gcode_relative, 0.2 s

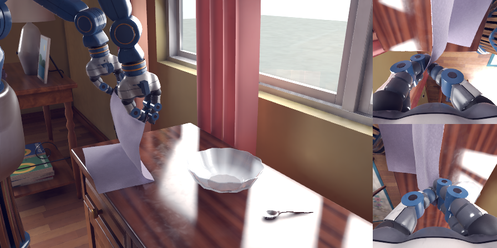R 165 -548 179, 11 -13 -99, 71 -69 16, 0, tips 0 -4 114, 16 6 119, -17 9 119. L 350 -366 186, 13 -14 -98, -69 70 -19, 0, tips 0 -1 112, 17 -13 116, -15 -33 116. Camera -658 -856 483, 91 22 -35, 23 -97 0

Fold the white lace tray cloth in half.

T1 G91 G1 X22.4 Y-15.6 Z32.4 A0.0 B-1.2 C-0.1 S0.0
T2 G91 G1 X16.3 Y-16.1 Z31.6 A-1.6 B-2.0 C0.1 S0.0
